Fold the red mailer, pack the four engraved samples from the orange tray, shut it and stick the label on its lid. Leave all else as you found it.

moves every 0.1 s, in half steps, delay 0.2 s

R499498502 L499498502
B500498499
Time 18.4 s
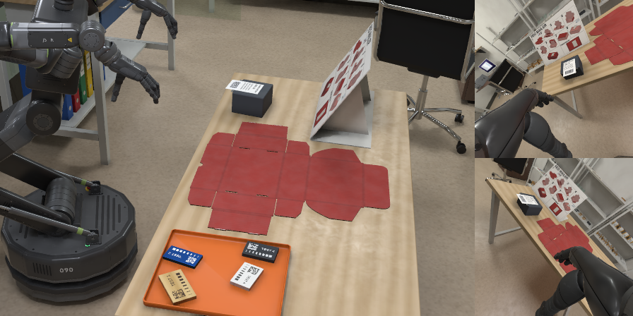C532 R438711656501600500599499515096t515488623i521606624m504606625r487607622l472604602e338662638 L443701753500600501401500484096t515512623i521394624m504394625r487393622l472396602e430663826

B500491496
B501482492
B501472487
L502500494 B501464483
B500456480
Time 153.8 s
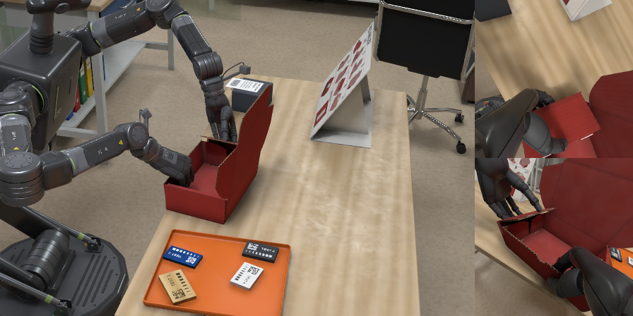C532 R474747604505594533600497491000t515542624i520555626m505552625r488549621l472550609e393699531 L507734634515564424475429435075t514492624i521404625m504400625r488398622l473403606e454666718

L498522486515496494500t506454487i499528498m500512499r500504500l499508504
Ri498475487r499500500 L498518486507496498500r500503500l499511505
Lt506455487i499527498m500511499r500503500l498501501
Rt501535480r501497499 Lm500508500r500504500l498502501
L497510488493496500500
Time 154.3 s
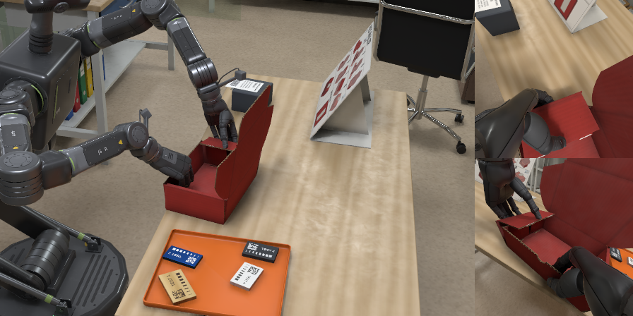C532 R474747604505594533600497491000t516541624i521555626m505552625r487549621l472550609e393699531 L507737634519573435472440425068t512490625i521409625m504407625r488403622l474399604e453665711

hold
Lt506456487m500508500r500504500
hold
L498508486498498499500
L502510484510498493500e503514470
L506512482521498488500e504524458
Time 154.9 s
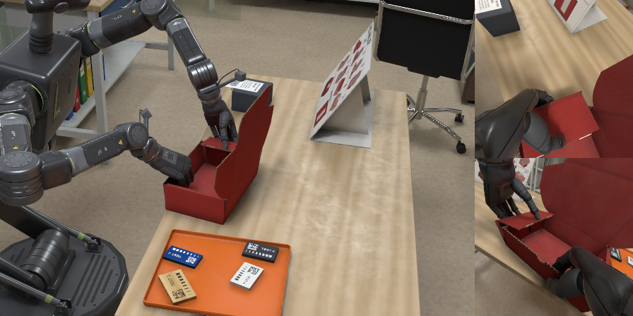C532 R474747604505594533600497491000t516541624i522555626m505552625r488547620l472550609e393699531 L507737634519574435472441424067t512490625i522409625m505407625r488406622l474397603e453664710

L508514486526498489500e505530454
L513518490528498489500t507455487r500504500l499503502e504534448
L513524490530498490500e500534443
Re502494501 L513528490533498489500m500505500r500504500e499542437
L515532494534498488500r500505500e499550437
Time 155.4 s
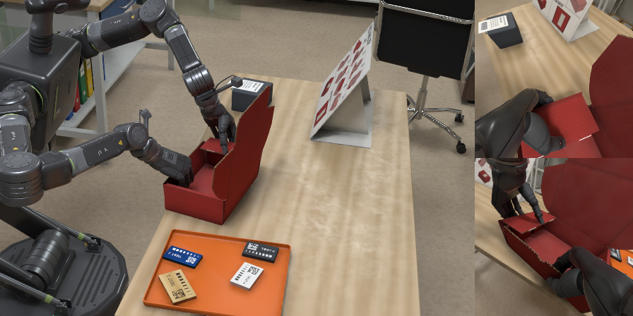C532 R474747604506594533600497491000t516542624i522556626m505552625r488547621l472550609e394700531 L508738631524584451467459415065t511491624i520412625m504410625r488409622l473399604e453669699

L518540496537500490500t509448484i500527496m500511499e498560436
Rt499532482m500493497r500497498 L521550498538500496500r500505500e493566430
L526564502539500501500t510447484i501525496r500505499e491582426
L526584502538500509500m500507499r500505499e486602418
R507502500500500500500t503532480i497473488m500488493 L506504502497500500500i501523496r500505499e501494506
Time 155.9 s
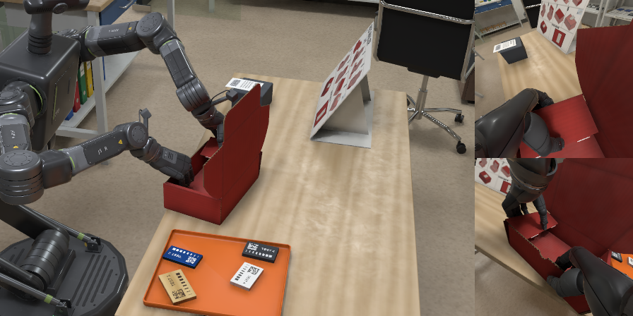C532 R474747605506594533600497491000t518545623i522559627m505554626r488548621l472550609e394698532 L509739629528592471463482409057t509490624i519419625m504417625r488415622l473400605e451678687

Lr500506500
L500504503495496494500e499480512
Rm500490495r500498499 L498504503
hold
hold
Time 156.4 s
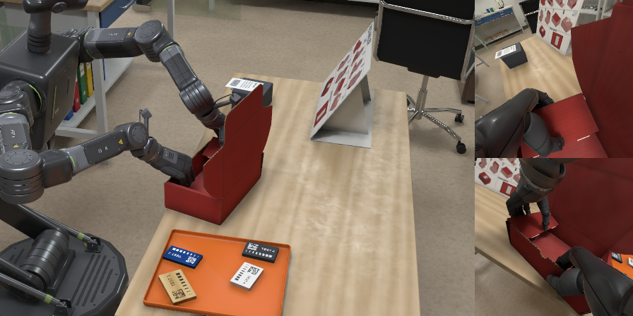C532 R475747605507594533599496491000t519545623i521558627m504553625r488547620l472550609e394699532 L509739629526592470463481409055t510487624i521418625m504416625r488415622l473400605e452677689

R494502501
hold
L499498502500500500500
Rt501533479
Li500526495m500509498r500506499l499502501
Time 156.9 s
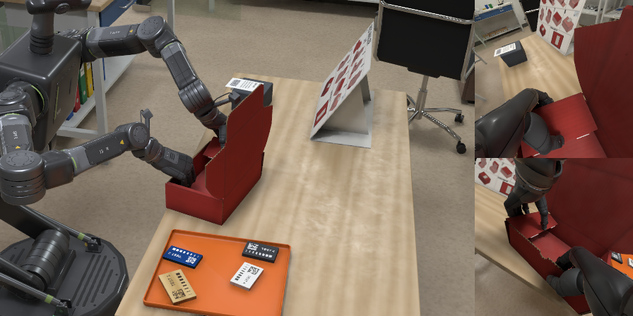C532 R475747604507594533600496491000t519545623i521559627m503553625r487548620l472550609e394699531 L509739628527592471462482409055t510487624i521417625m504416625r488415622l473400605e452677688

hold
L498498503500500500500
R496502502500500503500
hold
hold
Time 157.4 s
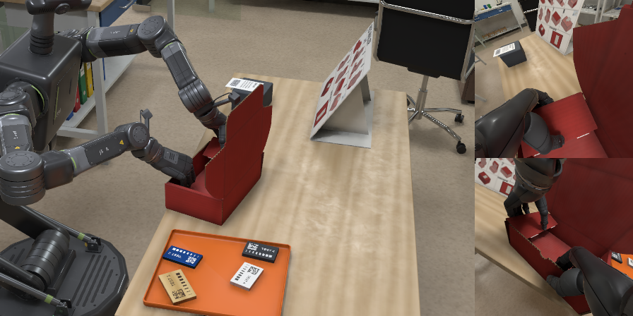C532 R475747604507594533600496491000t518545623i521559627m503553625r487548620l472550609e394698531 L509739628526592471462482409055t511486624i521417625m504416625r488415621l472401605e452677689

hold
R498500503t499528484i499478490m501493496r501499500 Lt506458488i499522497m500507499r500506500l500499500
R498498503t498524487i499480492m501494497r501500500 Lt506462490i499519497m500506499r500505500
Rt498521489i501482493m501495497 L498502509501494498500t505465492i500517498m500504500
R499498504t498518491i503483494m501495498 L495504516501488498500t505468493i500516498r500504500l500503501e504512501
R501496508500498500500t496517492i499484495m501496499r499500500 L492506521501484498500t505469494m500503500e508518506
R502496511500496500500t495516493i498486495m500497499 L491506526501482498500t505470495i500514499r500503500e507514508
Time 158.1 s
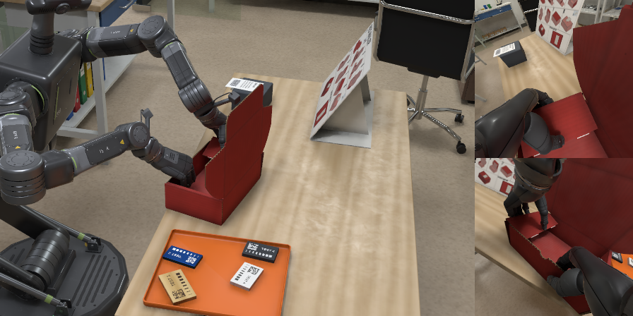C532 R475747604506594533600497491000t519545623i522559627m504554625r488549621l472550609e394698532 L509739629527592471463482409056t510487624i521418625m505416625r488415621l473400605e452677689

R502496511500496500500t496516493 L488506526501482498500m500501500l499503501e507512508
R500496510500496500500t496515493i500487495 L485506526503482500500t505469495i500512499e506512509
R500496510500496500500 L484506525503482500500t505470495i500511499l498502501e506514505
R501498508i500488496r501498499 L486504525503480500500e505516506
R500502507500498500500t496515493i499489496 L487504520501484498500e506516505
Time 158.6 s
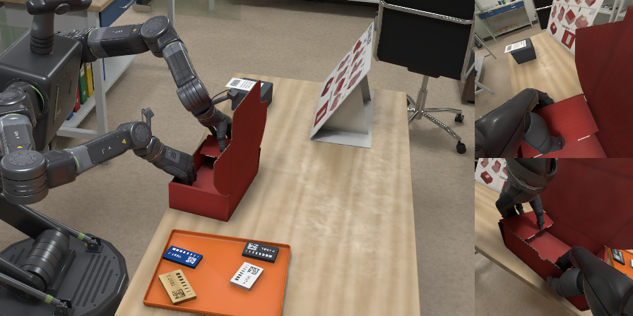C532 R476746606505594533600497493000t517544623i521558627m504554626r487550621l472550609e396698532 L507739634530592475475482405057t510490625i521419626m505416625r488416622l474403606e454679693

R498506506 L491504516501488498500t505470495e506518502
R496508505 L494504511501492498500e504512495
Rm501497499
R498506503
hold
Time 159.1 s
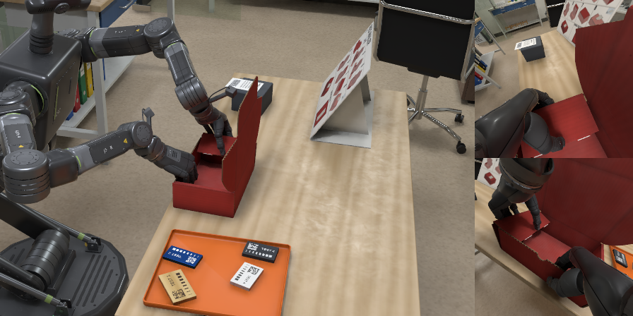C532 R476747607505594533600496494000t517544623i521557626m504554626r487551621l472550609e397698532 L505739637533592477482482403057t510490625i521419626m505416625r488416622l473403606e455680695

hold
Rt499525487i499485494m500494497r501496498 L498502509483500502500t502485499i500505500r500501500l499500500e514514535
Rt501535479i498479491m500491496r501494497 L499500512465504504500t499500500i500501500m500501500r500500501l500499500e524522578
R498506503t501535478 L501496516452506504500t500501500i500499500m500499500r500499500
Rr501495498 L500494510450508503500
R495504504499500494500i491482492m501494497 L499490504458506503500t505492500i499504500m499502500r499501499l499504502
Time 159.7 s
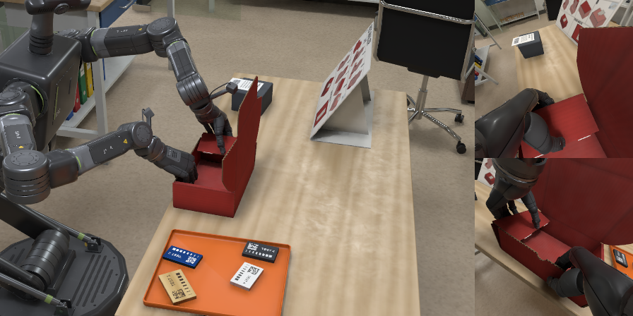C532 R476747607505594533600497494000t519544623i527556626m504553625r487550621l472550609e397699532 L505739639530588464481469407059t511490625i522417626m505416625r488415622l474403606e459683708

R492504504498498489500 L496490502468504503500t505480498i499510499m499506499r499502500l499510503
R490506503497498488500 L496494499474500505500t505469494i499517498m500510499r499504500l499515503
R493506500497500488500t499535478i495478490m500492496r501495497 L496494499475500506500t503477495i500513498m500508499r500504500l500513502
R492508501495500486500 L497494500475500506500t501489497i500512498m500511499l500509500
R493506502498500486500 L497496500475502506500t499504501i500507499r500502500l500510500
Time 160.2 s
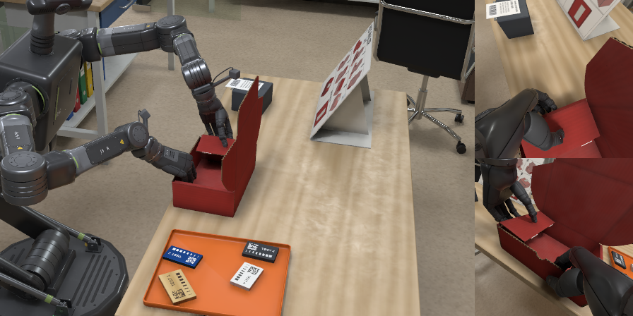C532 R475747607512594531599489495000t519545623i523558626m505554626r488550621l472550609e394700531 L505737638526574438480441422030t516469622i521426625m504420625r487417622l473415609e461687722

R494506505499500492500 L496496499474502508500t498510503i500503500m500508500r500501500l500511500
R496506505 L495496496475502506500t500508502
L494496495482500504500t500506501i500499500r500501500l499500500e498508519
Lt500511501i500491500m499502499r500504500l499494500
Lt500515501i500486501m498496499r500499500l498488500
